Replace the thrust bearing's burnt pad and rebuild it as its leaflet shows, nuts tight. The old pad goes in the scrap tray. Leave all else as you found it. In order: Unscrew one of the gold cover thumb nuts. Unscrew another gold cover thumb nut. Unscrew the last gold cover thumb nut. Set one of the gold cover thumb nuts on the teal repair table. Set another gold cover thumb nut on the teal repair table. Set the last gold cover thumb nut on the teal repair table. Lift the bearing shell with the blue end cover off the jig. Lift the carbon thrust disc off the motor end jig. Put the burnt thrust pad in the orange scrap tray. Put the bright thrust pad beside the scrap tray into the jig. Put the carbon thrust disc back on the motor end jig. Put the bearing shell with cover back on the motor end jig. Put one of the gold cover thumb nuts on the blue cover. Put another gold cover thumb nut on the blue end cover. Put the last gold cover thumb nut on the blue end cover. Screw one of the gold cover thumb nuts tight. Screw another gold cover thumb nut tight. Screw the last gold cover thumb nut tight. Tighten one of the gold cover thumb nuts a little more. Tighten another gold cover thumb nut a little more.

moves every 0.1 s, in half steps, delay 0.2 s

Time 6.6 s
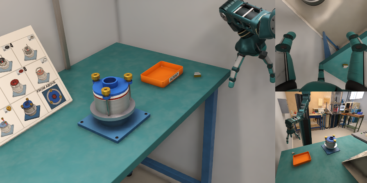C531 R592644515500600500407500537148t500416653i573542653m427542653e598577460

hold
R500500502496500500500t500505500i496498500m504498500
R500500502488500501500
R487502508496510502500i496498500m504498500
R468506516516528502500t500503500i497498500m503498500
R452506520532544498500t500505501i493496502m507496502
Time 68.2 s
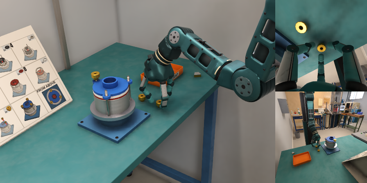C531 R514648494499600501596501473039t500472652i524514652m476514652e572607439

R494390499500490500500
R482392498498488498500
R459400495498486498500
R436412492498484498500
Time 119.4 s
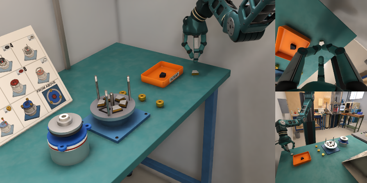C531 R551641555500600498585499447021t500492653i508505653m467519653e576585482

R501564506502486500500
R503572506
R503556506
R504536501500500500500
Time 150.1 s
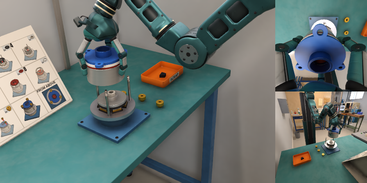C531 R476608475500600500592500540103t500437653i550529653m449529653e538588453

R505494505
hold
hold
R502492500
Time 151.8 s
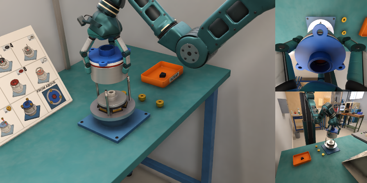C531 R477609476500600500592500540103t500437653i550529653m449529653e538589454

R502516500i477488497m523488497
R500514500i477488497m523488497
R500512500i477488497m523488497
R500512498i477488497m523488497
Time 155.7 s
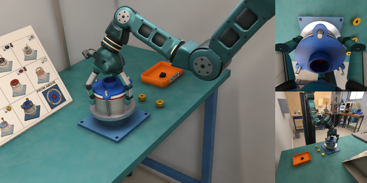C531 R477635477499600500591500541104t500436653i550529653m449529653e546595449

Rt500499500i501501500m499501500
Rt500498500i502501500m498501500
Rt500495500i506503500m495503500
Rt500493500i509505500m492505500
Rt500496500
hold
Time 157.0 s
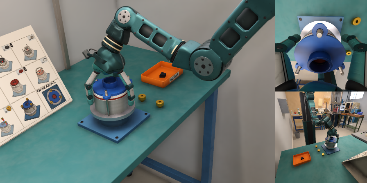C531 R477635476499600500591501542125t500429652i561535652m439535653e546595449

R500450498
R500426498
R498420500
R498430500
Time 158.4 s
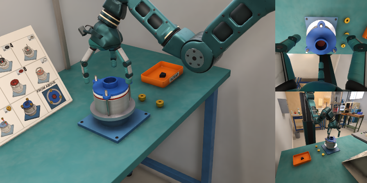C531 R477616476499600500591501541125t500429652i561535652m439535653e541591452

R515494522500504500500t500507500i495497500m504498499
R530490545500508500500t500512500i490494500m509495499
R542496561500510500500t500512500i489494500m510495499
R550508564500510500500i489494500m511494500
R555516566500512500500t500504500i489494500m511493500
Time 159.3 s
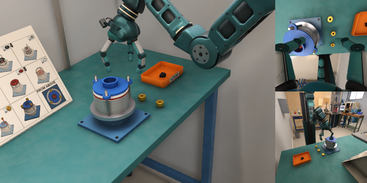C531 R491619495499600500596501529086t500444652i542524652m458524652e550593460

R527564535502512500500t500512500i490494500m510494500
R521572524500512500500t500512500i490494500m510494500
R516574516500512500500t500512500i496498500m504498500
R509568509502510500500t500511500i496498500m504498500
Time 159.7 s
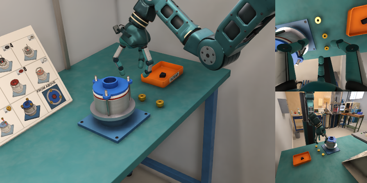C531 R498630503500600500598500520059t500456652i530517652m470518652e555595459

R503554506502506500500t500505500i499499500m501500500
R500530502t500502499i493496498m506496498
Rt500501500i498499500m501499500
R500500500t500504500
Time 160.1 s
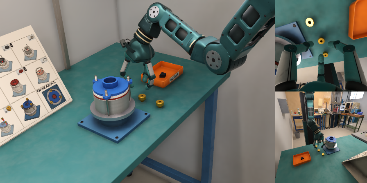C531 R499644505500600500599500514044t500467652i525514652m475515652e557597457

Rt500503501m499501501
Rt500501500
Rt500502500i496498499m505497499
Ri501500500m500500501
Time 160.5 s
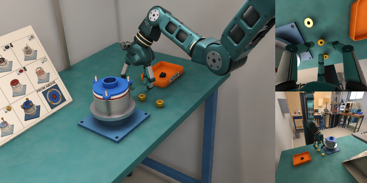C531 R499644505500600500599500515040t500470652i524514652m475514652e557597457

Rt500503499i497498499m503499499
R500502500t500500501i502501501m498501501
R500518500
R500538498t500499501
R498548498
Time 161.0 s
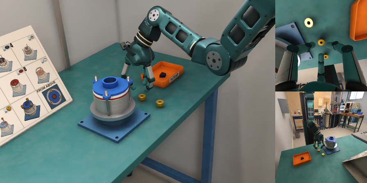C531 R499644505500600500599500515037t500472652i523513652m477513652e558597457

R496546500
R498532502
R500518502
hold
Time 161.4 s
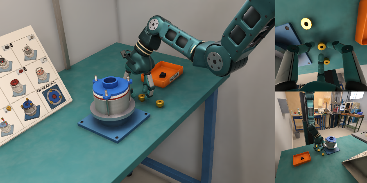C531 R499654505500600500599500515039t500472653i524514653m476514653e558597457

R500502500
hold
hold
Rt500507500i494497500m505497500
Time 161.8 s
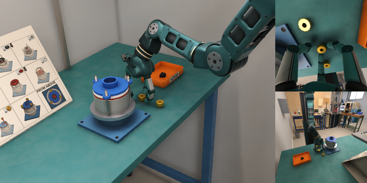C531 R499655505500600500599500515039t500472653i524514653m476514653e558597457

Rt500512500i490494500m510494500
Rt500513500i489493500m511494500
Rt500503498i496498498m504498498
Rt500511494i486492492m513492492
Rt500520488i475486482m524486483
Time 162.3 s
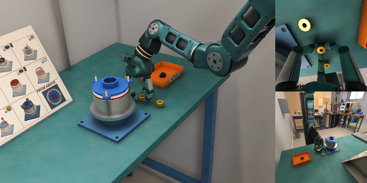C531 R499655506500600500599500515023t500481654i517510654m483510654e558597457

Rt500525486i469482477m530482478
Ri470483478
R500498500
R498496500
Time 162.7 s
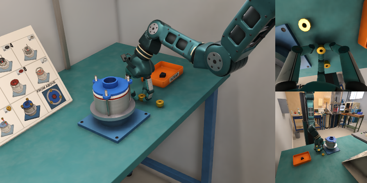C531 R499655506500600500599500515020t500482652i516509652m484509651e558597457

R498488502
R500478502
R502456502500498500500
R504424498500492500500
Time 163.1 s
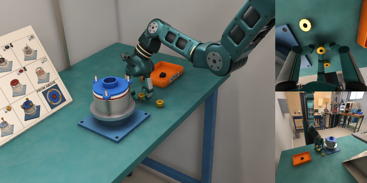C531 R499653506500600500599500515020t500482652i516509652m484509651e558597457

R501400496500486500500
R499392490500480500500
R489394475498478500500
R476402457498476498500
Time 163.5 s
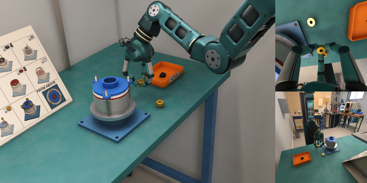C531 R499635505499600501597501523020t500482652i516509652m484509651e556596459

R464418436500474498500
R454436419500474498500
R448454408498474498500
R448468404498474500500
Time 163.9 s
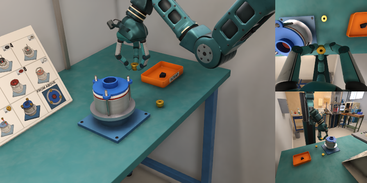C531 R491616491500600501591500542020t500482652i516509652m484509651e549592459

R449478401498476500500
R450482403500478500500
R453494411500480500500
R456510423498484500500
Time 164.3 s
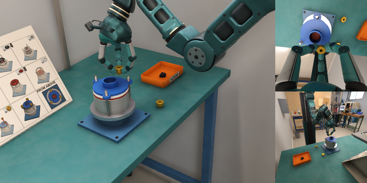C531 R481612473500600501583500555019t500482652i516509652m484509651e541591452

R469520445498490500500
R485518474
R497512494
R500506504
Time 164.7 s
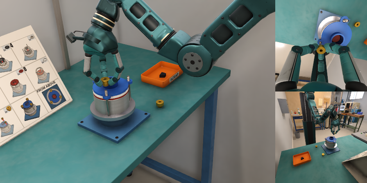C531 R474615461500600500578500562019t500482652i516509652m484509651e538591447

hold
hold
hold
hold
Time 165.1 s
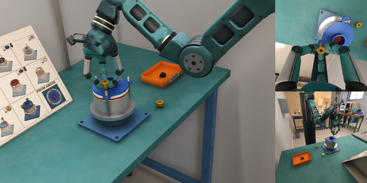C531 R474616462500600500579500562019t500482652i516509652m484509651e539592447

R500500500
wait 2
R502506498
R502510498i471482479m528483480
R502512498
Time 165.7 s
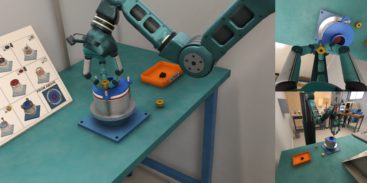C531 R474616462499600500579500562019t500482652i516509652m484509651e539592447

R500512500
R500510500
R502508502
hold
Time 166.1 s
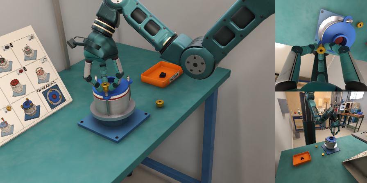C531 R475618461499600500579500562020t500482652i516509652m484509651e540593446

R500502500
hold
hold
R500502500500514500500
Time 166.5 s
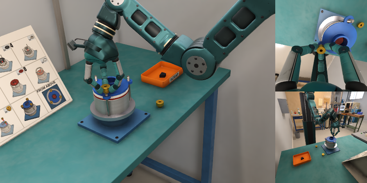C531 R475619462500600500579500562019t500482652i516509652m484509651e540593446

R500506500500530500500
R500508498500546500500
R500506498500556500500
R500502500500566500500
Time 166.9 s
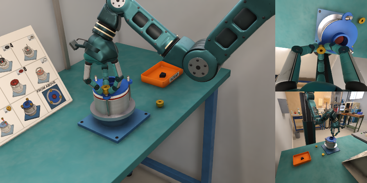C531 R475620462500600500589500546020t500482652i516509652m484509651e542595444

R502502500500568500500
R500502500500546500500i471482479m528483480
Ri471482479m528483480
R502502500502504500500i471482479m528483480
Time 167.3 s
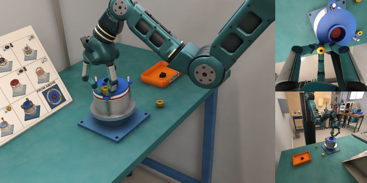C531 R474621462500600500600500505019t500482652i516509652m484509651e544597441

Ri471482479m528483480
Ri471482479m528483480
Rt500518490i477486485m522487486
R500502500500498500500t500506497i492495496m508495496
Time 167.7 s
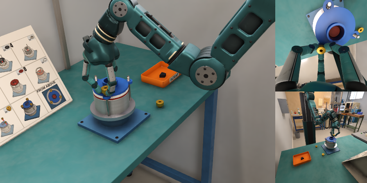C531 R474621462499600501600501504020t500482652i516509652m484509651e544597440

Rt500499500i501500500m499500500
R500502500500496500500t500499500
R500498500t500499500i501501500m499501500
R500478500t500498500i501501500m498501500
R503456506t500494500i505503500m495503500
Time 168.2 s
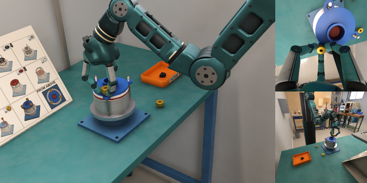C531 R475621461499600501600500506024t500480652i518510652m482510652e544597440

R505460538500504500500t500493500i506503500m494503500
R507480574500508500500
R510500596498512500500
R509508604498514500500
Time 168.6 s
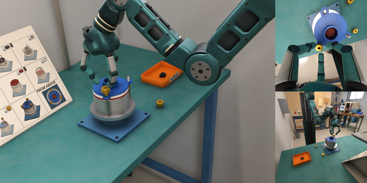C531 R476614471499600501600501502038t500472652i523514652m477513652e542594445

R513516605500516500500
R513520605502518500500
R513530601502518500500
R508538596502516500500
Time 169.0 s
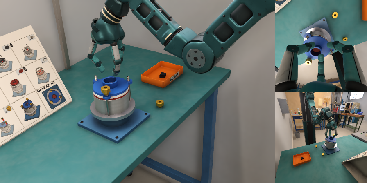C531 R479618493500600500599500490039t500472652i524514652m476514652e542591455

R506556584500516500500
R505570570502516502500
R506582550502516502500
R506584532502512502500
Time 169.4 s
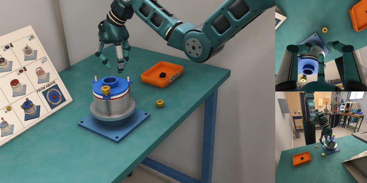C531 R480630510500600500598500478039t500472652i524514652m476514652e544588462

R504570514502508500500
R503552506502506500500
R500528502
hold
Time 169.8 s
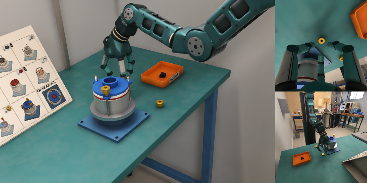C531 R481642513500600500596500473039t500472652i524514652m476514652e545588462

hold
hold
hold
R500522498
R500544498
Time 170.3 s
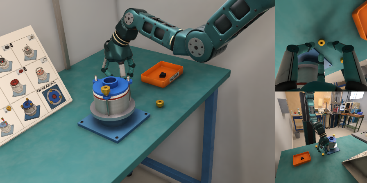C531 R481644513500600500596500473039t500472652i524514652m476514652e545589462

R500554498
R500546500
R500530500
R500516502
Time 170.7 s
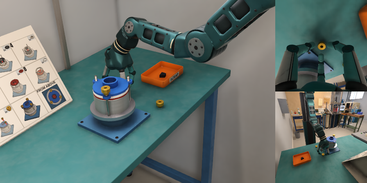C531 R481653513500600500596500473039t500472652i524514652m476514652e545589462

hold
hold
hold
Rt500505500i495497500m504498500
